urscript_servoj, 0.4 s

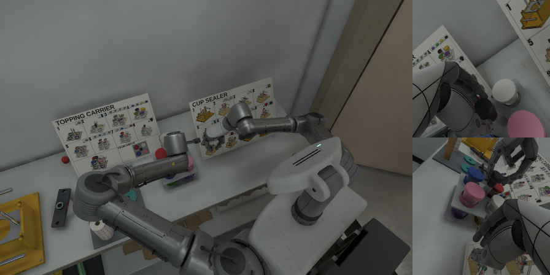R joints 36 48 -40 129 56 -73 15, 545 -127 113, 0 0 -100, 57 82 0, 11, tips 16 37 134, 26 64 135, 7 64 135, -11 44 71. L joints 96 48 -106 122 45 -59 99, 618 43 168, 0 1 -100, -97 23 1, 35, tips 14 -24 134, 25 -74 135, 6 -75 135, -11 -44 63. Torso joints 654. Base. Camera 2 367 1203, 45 -37 -81, -65 -76 -1
servoj([0.6251, 0.8457, -0.6929, 2.2548, 0.9824, -1.2786, 0.2601]) # right
rq_move(228) # right
set_thumb([0.016, 0.037, 0.134]) # right
set_index([0.026, 0.064, 0.135]) # right
set_middle([0.007, 0.064, 0.135]) # right
set_ring([-0.011, 0.044, 0.071]) # right
servoj([1.6838, 0.8431, -1.8436, 2.1225, 0.7871, -1.0250, 1.7299]) # left
rq_move(170) # left
set_thumb([0.014, -0.024, 0.134]) # left
set_index([0.025, -0.074, 0.135]) # left
set_middle([0.006, -0.075, 0.135]) # left
set_ring([-0.011, -0.044, 0.063]) # left
set_torso([0.654])
set_base([0.000, 0.000, 0.0000])

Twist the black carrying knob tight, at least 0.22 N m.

servoj([0.6271, 0.8460, -0.6926, 2.2544, 0.9841, -1.2804, 0.2605]) # right
set_ring([-0.011, 0.044, 0.072]) # right
servoj([1.7955, 0.9075, -2.0198, 2.0299, 0.9900, -0.3931, 0.9810]) # left
rq_move(206) # left
set_thumb([0.014, -0.042, 0.130]) # left
set_index([0.024, -0.068, 0.134]) # left
set_middle([0.006, -0.068, 0.133]) # left
set_ring([-0.011, -0.047, 0.060]) # left
set_torso([0.653])
set_base([0.000, 0.000, 0.0003])
